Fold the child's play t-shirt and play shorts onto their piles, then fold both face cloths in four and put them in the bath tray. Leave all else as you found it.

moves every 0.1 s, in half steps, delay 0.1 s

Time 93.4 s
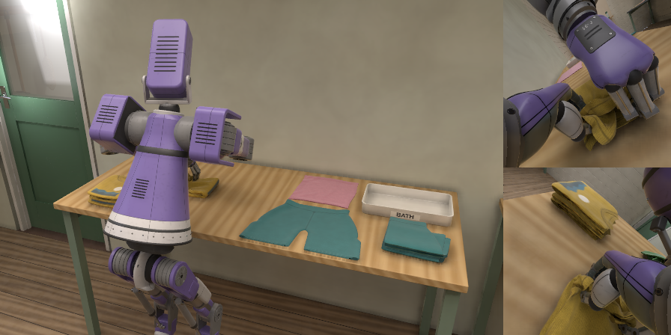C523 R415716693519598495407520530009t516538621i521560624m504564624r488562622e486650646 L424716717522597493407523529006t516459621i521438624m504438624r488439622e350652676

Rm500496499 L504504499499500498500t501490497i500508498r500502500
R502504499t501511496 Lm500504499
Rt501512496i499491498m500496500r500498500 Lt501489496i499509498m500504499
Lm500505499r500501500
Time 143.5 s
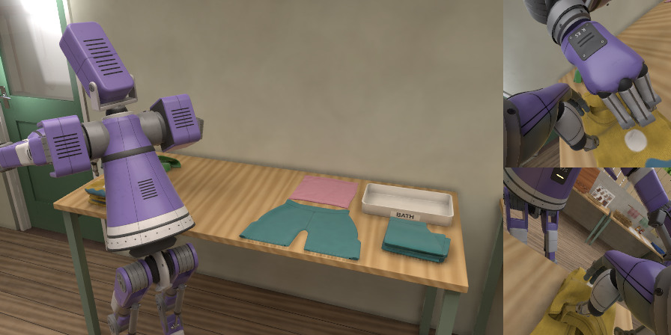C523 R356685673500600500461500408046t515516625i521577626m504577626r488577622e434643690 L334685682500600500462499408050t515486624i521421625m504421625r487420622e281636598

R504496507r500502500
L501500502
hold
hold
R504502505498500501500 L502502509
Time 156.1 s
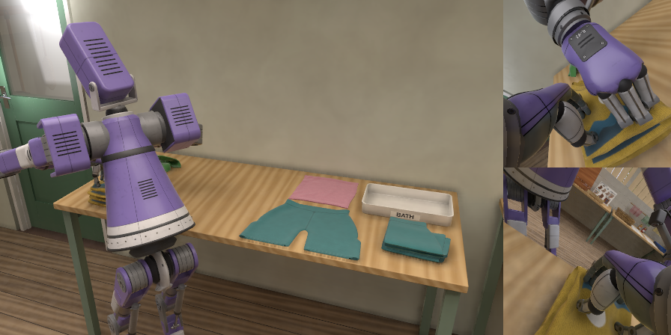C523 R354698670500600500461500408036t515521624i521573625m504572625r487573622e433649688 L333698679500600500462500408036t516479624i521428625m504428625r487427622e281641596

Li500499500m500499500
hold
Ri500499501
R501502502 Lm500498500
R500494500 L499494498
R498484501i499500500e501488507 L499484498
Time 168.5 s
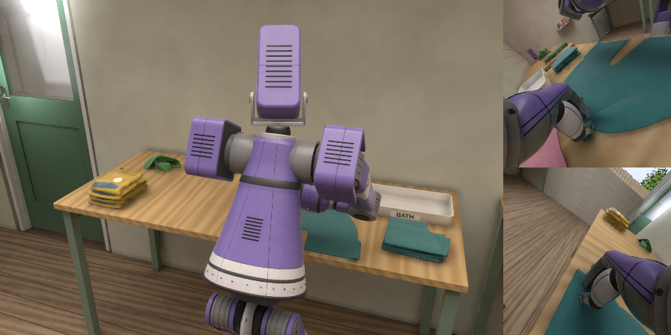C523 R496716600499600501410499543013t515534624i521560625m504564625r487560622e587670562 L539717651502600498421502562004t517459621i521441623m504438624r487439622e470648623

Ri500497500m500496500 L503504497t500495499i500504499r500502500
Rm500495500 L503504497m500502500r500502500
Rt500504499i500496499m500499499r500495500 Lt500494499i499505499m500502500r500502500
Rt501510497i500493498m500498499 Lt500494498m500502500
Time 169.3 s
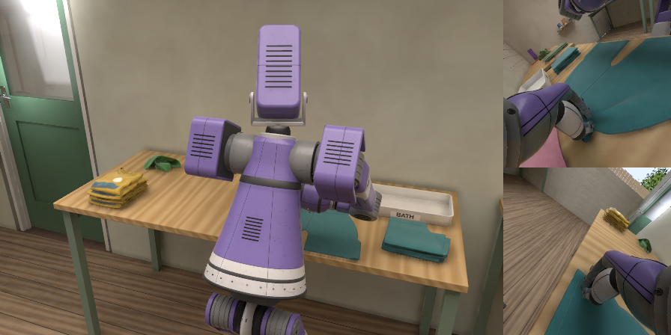C523 R496716600499600501410499543000t515545622i521553624m504556623r487553622e588669562 L540716650502600498421502562003t517459622i521442624m504441624r487443622e470648623

Ri499493498m500499500r500499500 Li499507498
Rt500494503i500501501m500502502r500497500
Rt500497503i500498501m500499502r500494500 Lr500501500
Rt500499502i500497501m500498502
Rt500503500i500496500m500496500 Lr500502500
R500500500t500505500i500494499m500495500
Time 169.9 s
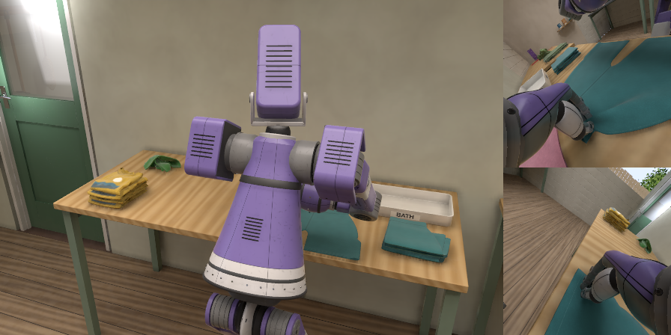C523 R496716600499600501410499543000t515542624i521553626m504555625r487548622e588669562 L540716650502600498421502562002t516459622i520442625m504441624r487444622e470648623

R502490499i500494498m500495500
R503480500t501500500i499501499m500502500r500508500
R498484504498500494500t501491499i499508499m500509500r500513500
R494490505495500488500t501498499i500503500m500500499r500503500
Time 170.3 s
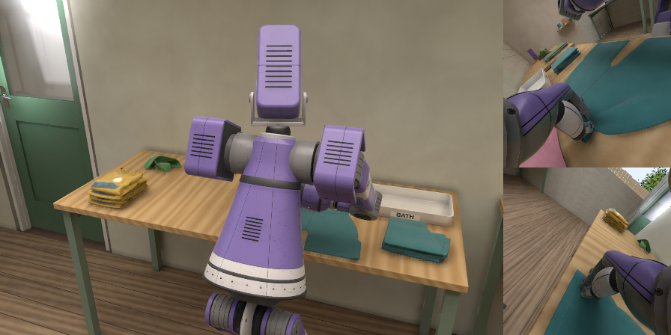C523 R496714599499600501410499543000t514542626i522551626m504551626r487548622e588669562 L540716650502600498421502562002t516459622i520442625m504441624r487445622e470648623

R493494504495500491500t500496499i500503500m500502500r500504500 Li500508498
R494498502t500494500i500506500m500505500r500506500 Lt500490497
R497504503t500488500i499512500m500513500r501509499 Li500508497
R498508501t500484500i500516500m500515500r501512500 Lm501504499
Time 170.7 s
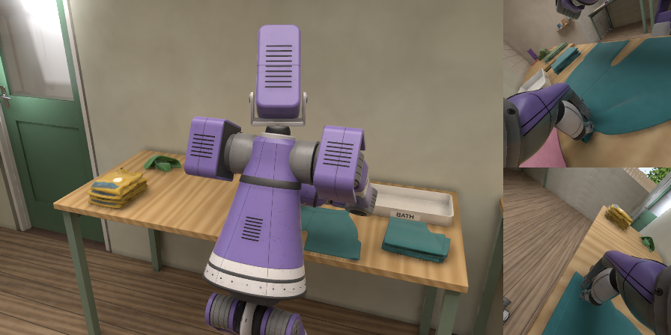C523 R495712600504600498410505543005t515537624i521557625m504556625r487557622e585667566 L540716650502600498421503562002t517459622i521443625m504442624r487445622e470648623

R500512500t500486500i500513500m500514500r500514500 Lt500489496i500508497m501505499r500502500
R500514500i500508500r499512500
R500514500
R500510500 Li499509497
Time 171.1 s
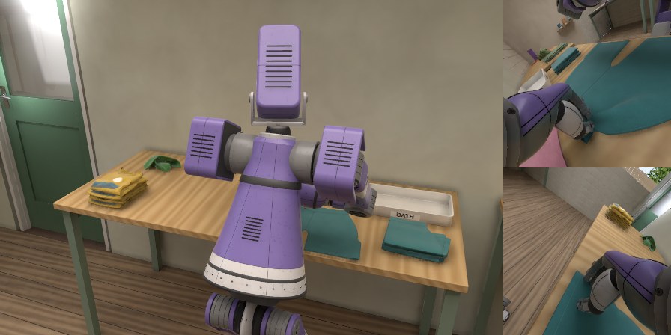C523 R495715600504600498410505543038t515520625i521574625m504574625r488573622e585668565 L540716650502600498421502562002t517459622i521442625m504442625r487445622e470648623

hold
R501502502
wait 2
R503502500t500504500i500499500r500495500
Rt501509499i500496500m500498500r500493500e504494505
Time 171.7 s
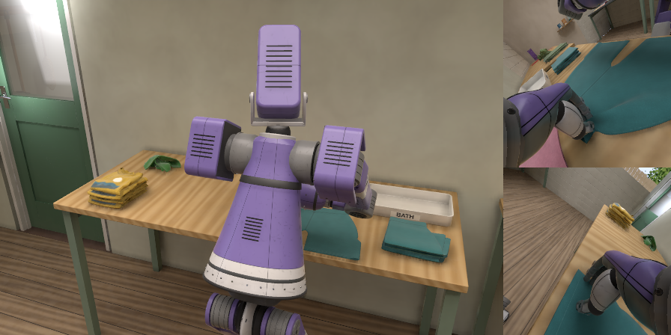C523 R495716600504600498410505543040t515519625i521574625m504575625r487575621e584669565 L540716650502600498421503562002t517459622i521443625m504442625r487446622e470648623

R503502500t500505500i500495500m500495500r500496500
R504502499t500504500i500495500r500496500
R504502499i500495500m500495500
R504502499t500504500i500495500m500495500r500495500
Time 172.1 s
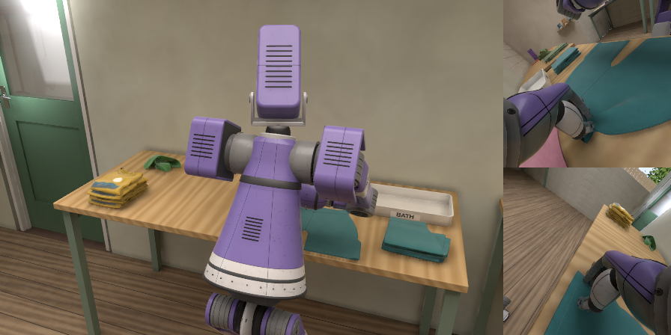C523 R496716600504600498410505543029t515526624i521570625m504570625r487569621e585668565 L540716650502600498421503562002t517459622i521443625m504442625r487446622e470648623

R504502499t500504500i500495500m500495500
Rt500501500i500499500m500499500r500495500
R503504500t500508498i500495499m500498499r500495500
Rt501514496i500492498m500496499
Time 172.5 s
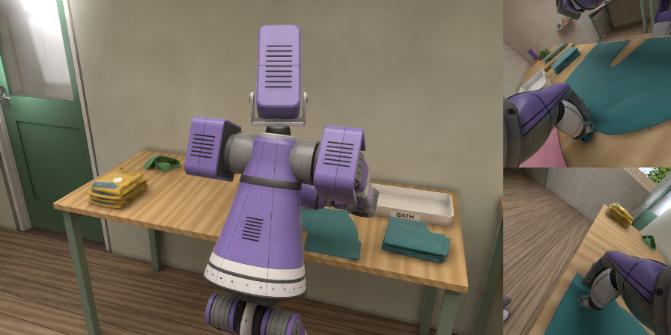C523 R496716600504600498410505543022t515529624i521565625m504566625r487564621e586668565 L540716650502600498421503562002t517459622i521443625m504442625r487446622e470648623

Rt501517495i500490497m500495499
R500502500r500498500
Rt501505498i500497499r500498500
Rt500499501i500499500r500498500
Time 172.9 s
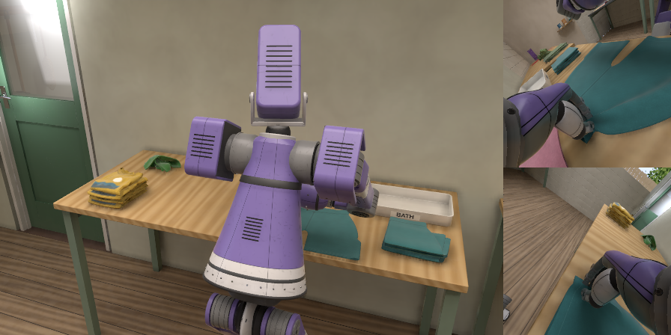C523 R496716600504600498410505543002t516542621i521558623m504562624r487560621e586668564 L540716650502600498421503562002t517459622i521443625m504442625r487446622e470648623

Rt500498501
Rt500496502i500501501m500500501r500499500
Rr500498500
Rt500497501
Rt500497501r500498500
hold
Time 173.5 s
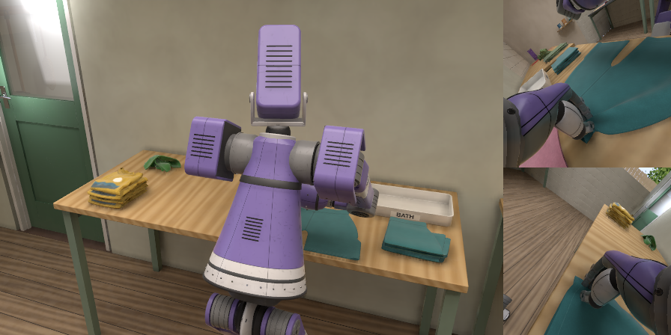C523 R496716600504600498410505543008t515537623i521558624m504561625r487557621e586668564 L540716650502600498421503562002t517459622i521443625m504442625r487446622e470648623

Rt500498501i500501501
Rt500498501
hold
Rr500499500
Rm500499500
hold
R501502502501500502500t500499500i500502500m500500501r500503500
R503502500503500503500t500502500i500501500r500502500
R503502500501500504500t500507498i500498499m500499499r500499500
R502502499501500504500t501512496i500494498m500497498
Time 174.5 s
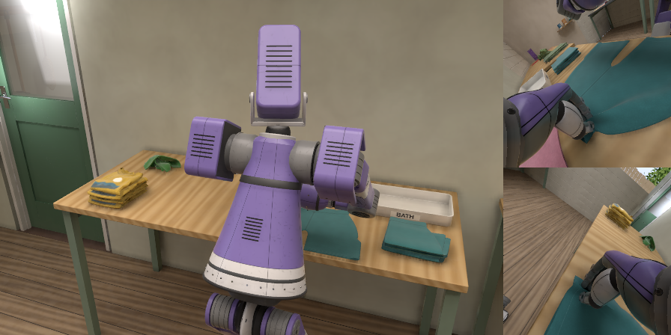C523 R497716600503600499410503543010t515535624i521559625m504561625r487557621e587668564 L540716650502600498421503562002t517459622i521443625m504442625r487446622e470648623

R502502499t501515494i500492497m500496498
R503500500503500503500
R503502500501500504500i499494498
hold
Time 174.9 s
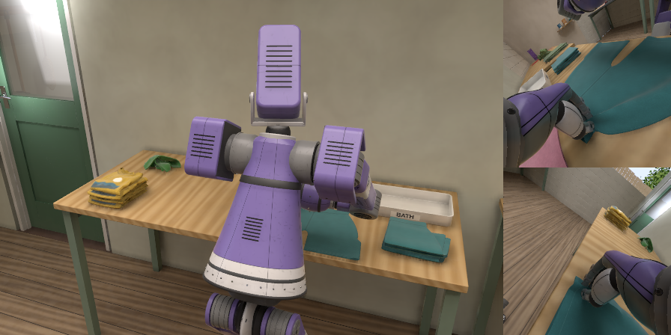C523 R497716599500600500410500543001t515542622i521556624m504559624r487555621e588669562 L540716650502600498421503562002t517459622i521443625m504442625r487446622e470648623

R500502500501500502500
hold
hold
R503490500497500500500 L499500498
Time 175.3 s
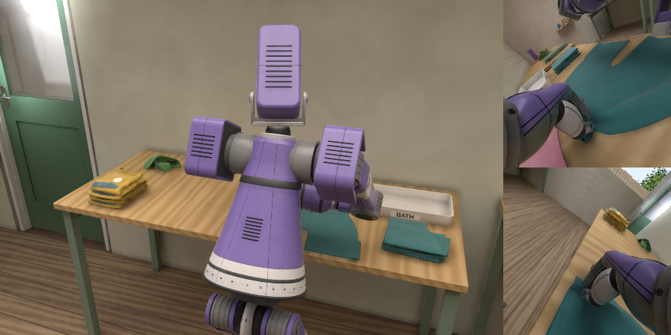C523 R497716599499600501410498543001t515542622i520556624m504559624r487555621e589669562 L540716650502600498421503562002t517459622i521443625m504442625r487446622e470648623

R506478500 L499492498499498498500
R507470499496500501500t502509497 L502486499m500505498
R509468498 L503482497499496498500t500488496
R510466494496500501500 L506480498
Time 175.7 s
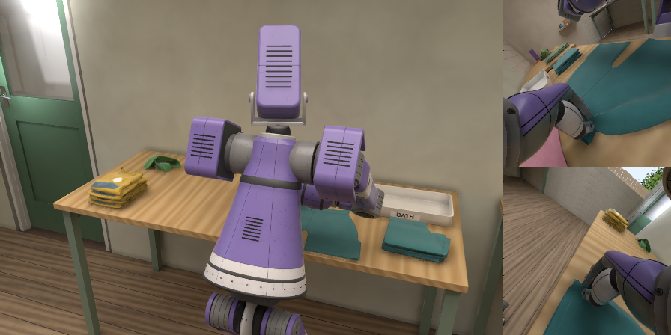C523 R498712599499600499410499543000t515542622i520556624m504559624r487555621e590667563 L540715650503600498421503561002t517459622i521443625m504442625r487446622e468648623

R510464494496498501500i500493498m500497499 L506480498499496498500r501502499
R513464497496498501500t502509496 L506480498i499510497
R515466495496500501500 L506480498500496500500
R516464494496500501500t502510496r500499500 L509478495500496500500r500501500e494486505
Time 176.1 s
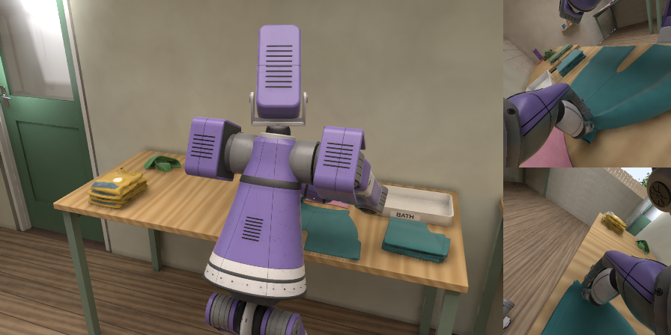C523 R500704598498600496409500542000t515542622i521556624m504558624r487555621e593664564 L541710649504600497419504559002t517459623i521442625m504442625r488447622e466647624

R519464491494498502500 L510478494499496498500t500487495i500510496m500506498e497486505
R522464492494498502500 L512480495499496498500r500501500
R523466493494500502500 L512482495500496500500
R525468489494500502500 L513482494500496500500
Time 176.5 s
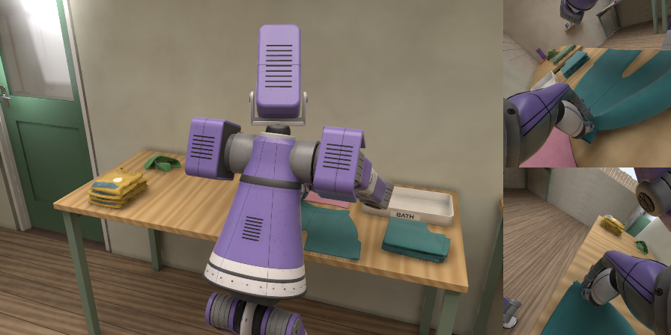C523 R505696596496600493409500541000t515542622i521556624m504558624r487554621e597660564 L543706648504600497418505556002t517459623i521443625m504442626r488447622e465644624

R529468488495498504500 L515482493500494500500r500501500
R534468487494498505500 L518482493501494502500
R539468484494500505500 L520480493503494503500
R545470482495500507500 L523480490502496506500
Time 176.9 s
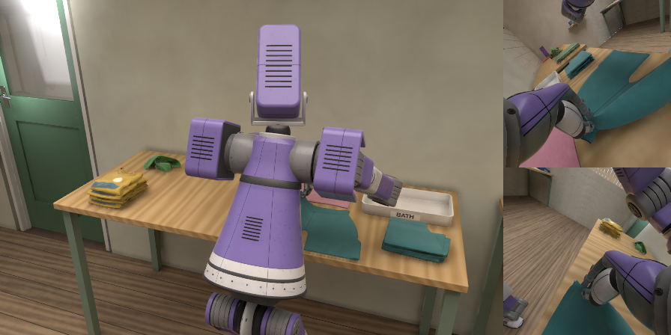C523 R511689593493599489409498541000t515542622i521556624m504558624r487554621e604656561 L547701647503600498415504553002t517459623i521443625m504442626r488448622e465642625

R550470481495498510500 L526482488504494507500
R554470480494498511500 L531482487504494507500
R557472480495500510500 L529484488505494509500
R555476479495500510500 L531484487506494510500
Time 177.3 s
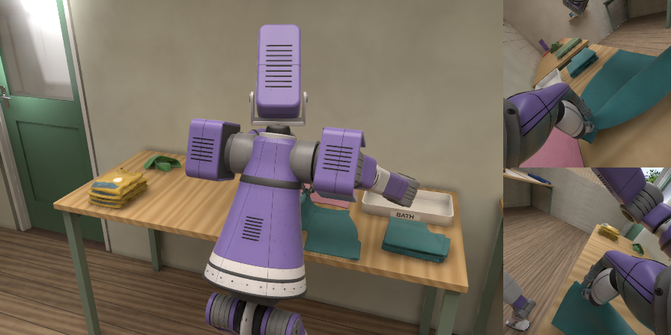C523 R522682589487598485409494540000t515542622i521556624m504558624r487554621e614652553 L552697644498600500413498549002t516459623i521443625m504442626r488448622e469640626

R553480476498498510500 L532484485505494509500
R551486477499498508500 L532490485505494509500e532480504
R553494476499498508500 L534494487505492509500e534480503
R553502476501498507500 L531498487505492509500
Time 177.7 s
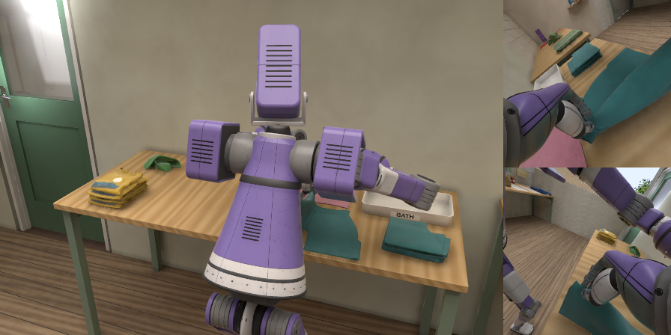C523 R533677584480597484409488540000t515542622i521556624m504558624r487554621e623648540 L559694641491599504411490545002t516460623i521443625m504442626r488448622e475636627

R551508477505500506500e526474432 L528500486505494509500
R553514476507500505500 L531502487504494507500
R553520476507500505500 L531508487504494507500
R551526477508500503500 L528512486504494507500
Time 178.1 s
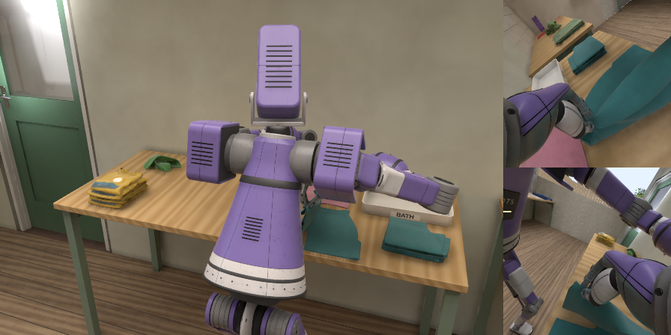C523 R545679579475596487410482539000t515542622i521556624m504558624r487554621e629643524 L566694639484598507410483540002t516460623i521443625m504442626r488448622e483633626

R550528478511500504500 L528514486504492507500
R545530479511500504500 L528516489502492506500
R544534478510502502500 L528518489502494506500
R540532482510502502500 L525518489502494506500
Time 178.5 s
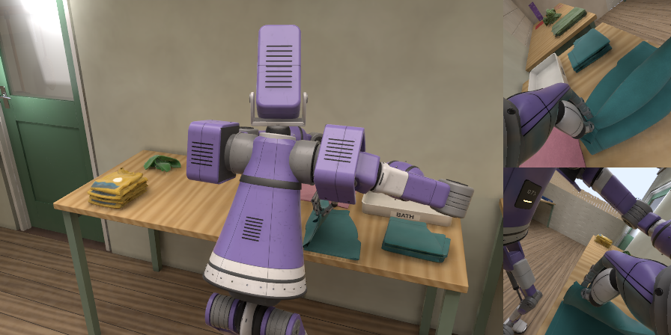C523 R556685574472596494410476537000t515542622i521556624m504558624r487554621e631638509 L572697636478597508409477534002t516460623i521443625m504442626r488448622e491634624

R537530484510502502500 L522518489504494505500
R532530485507500502500 L518518493504496505500
R528530486506500500500 L518518493502496506500
R526534488507500502500 L516518494501494504500
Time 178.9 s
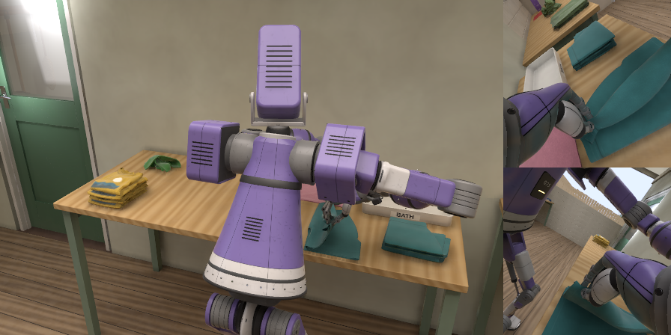C523 R564691571470595501411472536000t515542622i521556624m504558624r487554621e631633501 L576701634474596509409472530002t516460623i521443625m504442626r488448622e498635621

R526534488507500502500 L516518494503494503500
R524534488506502500500 L515518495503496503500
R521534490506502500500 L513518494501496504500
R519532489504500502500 L510520494500496503500
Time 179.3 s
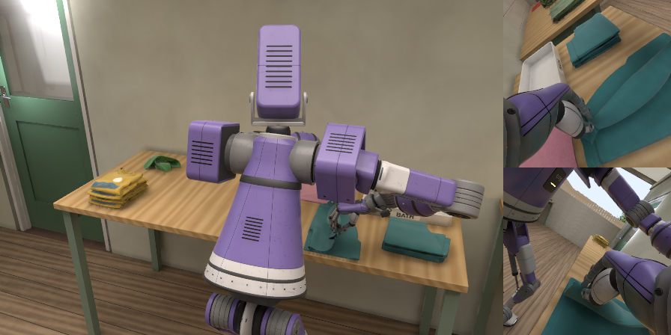C523 R569699568469595507412469535000t515542622i521556624m504558624r487554621e631632497 L580705633470595509409469526002t516460623i521444625m504442626r488448622e504636618

R518530490504500502500 L512520495501496502500
R516530491504500499500 L509518498501496502500
R513530491504500499500 L509516498501498502500
R510528494503502500500 L509514498501498502500
